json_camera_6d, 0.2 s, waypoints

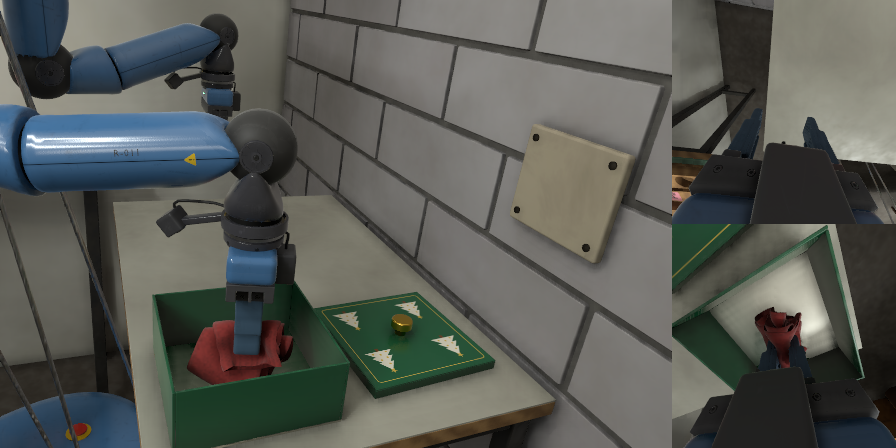R -102 129 613, -12 92 38, 11 39 -91, 18. L -253 -163 1119, -11 92 38, 35 39 -85, 60. Base. Camera 437, 12 -92 -38
{"right": {"position": [-0.102, 0.129, 0.613], "rotation": [0.987, 0.066, 0.146, 0.109, 0.390, -0.915], "gripper": 0.018}, "left": {"position": [-0.253, -0.163, 1.119], "rotation": [0.930, -0.034, 0.365, 0.348, 0.392, -0.851], "gripper": 0.060}, "base": [0.000, 0.000, 0.000]}

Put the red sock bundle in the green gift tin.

{"right": {"position": [-0.104, 0.139, 0.621], "rotation": [0.988, 0.065, 0.143, 0.107, 0.389, -0.915], "gripper": 0.009}, "left": {"position": [-0.253, -0.163, 1.119], "rotation": [0.930, -0.034, 0.365, 0.348, 0.392, -0.852], "gripper": 0.060}, "base": [0.000, 0.000, 0.000]}
